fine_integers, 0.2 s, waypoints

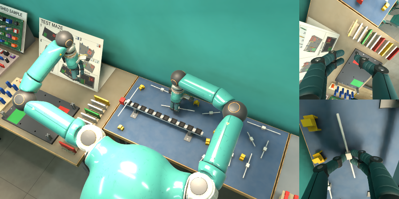R 514 39 25, 0 0 -100, -100 1 0, 7, tips 0 -14 145, 12 11 147, -12 10 146. L 362 487 218, 0 0 -100, -90 -44 0, 24, tips 0 21 145, 12 -20 147, -12 -20 147. Base. Camera -244 -263 1262, 49 30 -82, 45 -89 -5
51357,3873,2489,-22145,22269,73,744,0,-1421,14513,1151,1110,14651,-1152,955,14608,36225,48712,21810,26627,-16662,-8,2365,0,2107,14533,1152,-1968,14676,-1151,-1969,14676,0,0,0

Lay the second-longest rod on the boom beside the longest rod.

51137,4466,4689,-21453,22934,73,0,0,-569,14153,1151,438,14327,-1152,406,14380,36212,48716,21814,26628,-16662,-6,2349,0,2095,14496,1151,-1961,14698,-1152,-1961,14698,-18,-23,1
